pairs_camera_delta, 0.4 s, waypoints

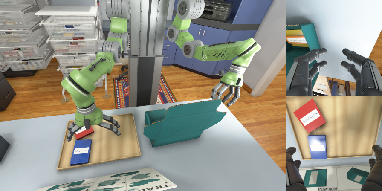R -198 157 591, -4 75 66, 99 -8 14, 126, tips 19 -94 132, 18 94 133, -18 94 134, -18 -94 134. L 389 29 712, -20 89 40, 96 10 25, 39, tips 18 27 147, 18 -27 146, -18 -28 146, -18 27 147. Base. Camera 1500, 5 -75 -65

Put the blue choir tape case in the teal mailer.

R: position x=-67 y=+40 z=-7 rotation rx=-0.9 ry=+0.6 rz=+1.5 thumb thumb_x=+0 thumb_y=+1 thumb_z=+1 index index_x=+0 index_y=-1 index_z=+0 middle middle_x=+0 middle_y=-1 middle_z=+0 ring ring_x=+0 ring_y=+1 ring_z=+0 | L: position x=+0 y=+0 z=+0 rotation rx=+0.1 ry=+0.0 rz=+0.0 grip=+1 thumb thumb_x=+0 thumb_y=+0 thumb_z=+0 index index_x=+0 index_y=-1 index_z=+0 middle middle_x=+0 middle_y=+0 middle_z=+0 ring ring_x=+0 ring_y=+1 ring_z=+0 | base forward=+0 left=+0 turn_left=+0.0
